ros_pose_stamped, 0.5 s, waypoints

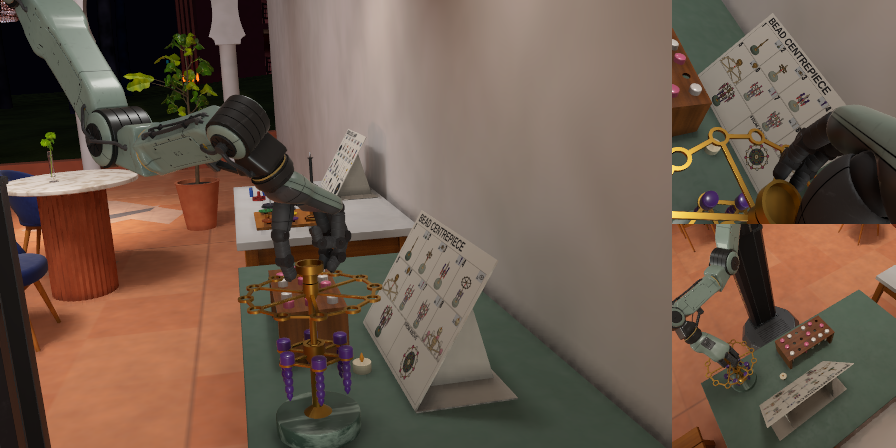R 530 -434 290, 0 -1 -100, 87 49 -1, 55, tips 20 19 148, 30 93 150, 8 93 150, -14 48 79. Camera 400 -1418 594, 17 96 -23, 98 -19 -5
pose: {position: {x: 0.5297, y: -0.4344, z: 0.2905}, orientation: {x: 0.504, y: 0.864, z: -0.006, w: 0.003}}
gripper: {position: 0.0548}
thumb: {thumb_x: 0.0196, thumb_y: 0.0190, thumb_z: 0.1483}
index: {index_x: 0.0304, index_y: 0.0931, index_z: 0.1501}
middle: {middle_x: 0.0078, middle_y: 0.0927, middle_z: 0.1498}
ring: {ring_x: -0.0135, ring_y: 0.0483, ring_z: 0.0794}

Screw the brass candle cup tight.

pose: {position: {x: 0.5295, y: -0.4335, z: 0.2914}, orientation: {x: 0.344, y: 0.939, z: 0.002, w: 0.001}}
gripper: {position: 0.0552}
thumb: {thumb_x: 0.0198, thumb_y: 0.0191, thumb_z: 0.1484}
index: {index_x: 0.0303, index_y: 0.0930, index_z: 0.1501}
middle: {middle_x: 0.0078, middle_y: 0.0925, middle_z: 0.1498}
ring: {ring_x: -0.0136, ring_y: 0.0489, ring_z: 0.0789}
